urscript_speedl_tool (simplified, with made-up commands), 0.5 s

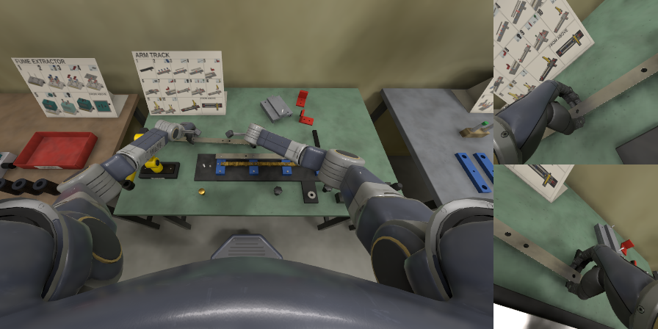R 30 720 507, 3 100 0, 7 0 100, 23, tips 15 27 124, 24 65 126, 6 66 125, -10 40 63, -21 39 57. L -269 728 529, 3 100 0, -6 0 -100, 23, tips 15 -28 124, 24 -66 125, 7 -66 125, -10 -40 61, -21 -40 55. Base. Head 0 62. Camera 746, 0 88 47, 100 0 0

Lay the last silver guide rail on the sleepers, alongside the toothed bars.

right: speedl(in_tool([-0.001, 0.000, -0.031, 0.00, 0.00, 0.00]), a=5)
right: rq_move(233)
right: set_thumb([0.000, 0.000, 0.000])
right: set_index([0.000, -0.003, 0.000])
right: set_middle([0.000, 0.000, 0.000])
right: set_ring([0.000, 0.000, -0.009])
right: set_little([0.001, 0.000, -0.005])
left: speedl(in_tool([0.001, 0.000, -0.032, 0.00, 0.00, 0.00]), a=5)
left: rq_move(234)
left: set_thumb([0.000, 0.000, 0.000])
left: set_index([0.000, 0.000, 0.000])
left: set_middle([0.000, 0.000, 0.000])
left: set_ring([0.000, -0.002, -0.008])
left: set_little([-0.001, 0.000, -0.004])
set_base([0.000, 0.000, 0.000])
set_head([0.00, 0.00])
